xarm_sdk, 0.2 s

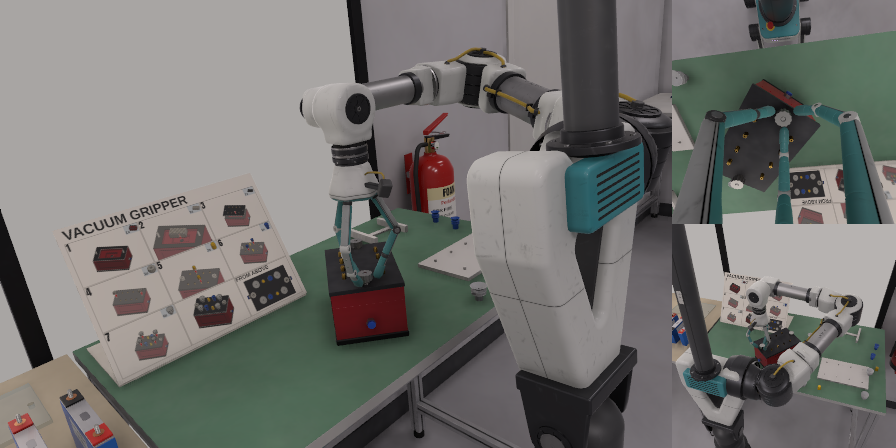R 390 -10 128, 0 1 -100, 58 81 0, 33, tips 0 -23 199, 21 12 199, -20 12 199. Base. Camera -241 547 517, 74 -59 -33, -66 -74 -13
arm.set_servo_cartesian([389.6, -9.7, 127.8, 179.8, -0.3, 144.4])
arm.set_gripper_position(163)
arm.move_thumb(0.0, -22.8, 199.0)
arm.move_index(20.6, 12.0, 199.2)
arm.move_middle(-19.6, 11.7, 199.0)
base.move(0.0, 0.0, 0.0)

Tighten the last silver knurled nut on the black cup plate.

arm.set_servo_cartesian([389.3, -10.0, 127.6, 179.8, -0.3, 144.6])
arm.set_gripper_position(162)
arm.move_index(20.7, 12.1, 199.2)
arm.move_middle(-19.7, 11.6, 198.9)
